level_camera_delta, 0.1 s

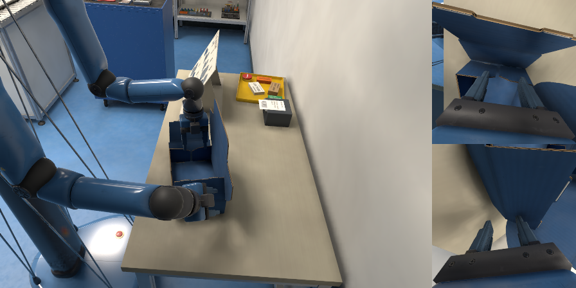R 31 687 515, 49 68 54, -14 -55 82, 50. L -35 715 789, 5 99 -10, 98 -3 17, 62. Base. Camera 1677, 4 67 75, 100 -6 0

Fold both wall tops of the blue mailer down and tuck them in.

R496514524500499500500 L498506500500500501499 B500500500
